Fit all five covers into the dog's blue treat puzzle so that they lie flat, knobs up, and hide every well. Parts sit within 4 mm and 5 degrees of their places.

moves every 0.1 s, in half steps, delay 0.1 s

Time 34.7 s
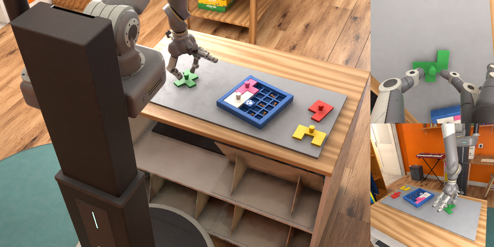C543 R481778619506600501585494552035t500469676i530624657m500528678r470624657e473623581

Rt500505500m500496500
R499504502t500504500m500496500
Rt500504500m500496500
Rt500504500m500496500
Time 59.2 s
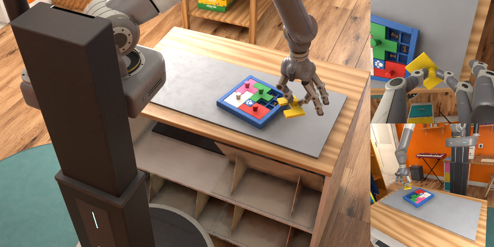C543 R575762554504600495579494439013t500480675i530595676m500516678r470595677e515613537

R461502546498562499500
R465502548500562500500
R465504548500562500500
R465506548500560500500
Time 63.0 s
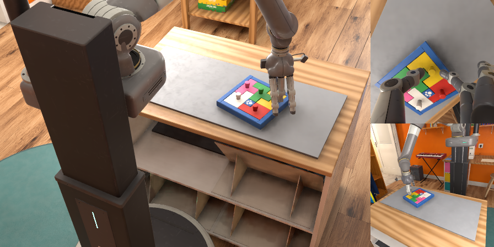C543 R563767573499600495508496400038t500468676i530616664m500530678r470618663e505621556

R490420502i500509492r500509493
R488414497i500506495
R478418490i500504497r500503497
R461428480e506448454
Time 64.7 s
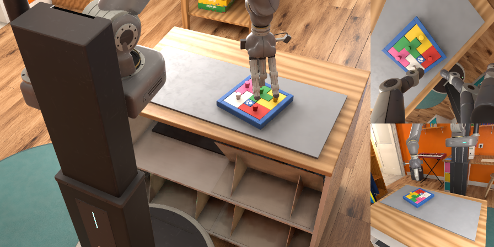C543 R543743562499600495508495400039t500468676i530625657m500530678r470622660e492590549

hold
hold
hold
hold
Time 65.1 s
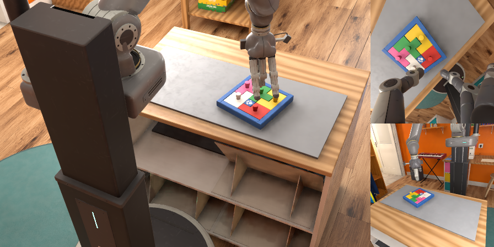C543 R543743562499600495508495400039t500468676i530625657m500530678r470622660e492590549

hold
hold
hold
hold
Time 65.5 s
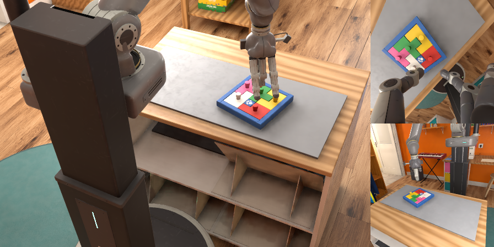C543 R543743562499600495508495400039t500468676i530625657m500530678r470622660e492590549

done
